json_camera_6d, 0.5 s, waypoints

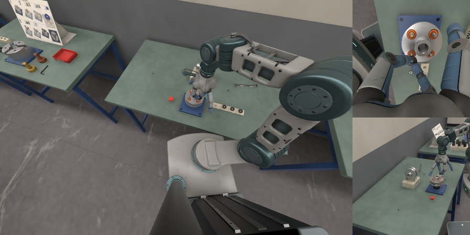R 128 -118 637, 0 42 91, 89 -42 19, 8, tips 0 -13 158, 102 0 154, 0 14 158, -102 0 153. Base. Camera 684, 0 -42 -91
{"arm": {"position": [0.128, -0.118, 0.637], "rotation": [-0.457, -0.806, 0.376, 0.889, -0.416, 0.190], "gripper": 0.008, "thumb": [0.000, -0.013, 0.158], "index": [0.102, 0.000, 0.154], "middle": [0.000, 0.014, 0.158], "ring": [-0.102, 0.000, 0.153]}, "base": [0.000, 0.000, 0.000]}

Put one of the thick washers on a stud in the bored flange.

{"arm": {"position": [0.128, -0.116, 0.644], "rotation": [-0.458, -0.807, 0.372, 0.889, -0.415, 0.194], "gripper": 0.000, "thumb": [0.000, -0.007, 0.154], "index": [0.102, 0.000, 0.154], "middle": [0.000, 0.006, 0.154], "ring": [-0.102, 0.000, 0.154]}, "base": [0.000, 0.000, 0.000]}
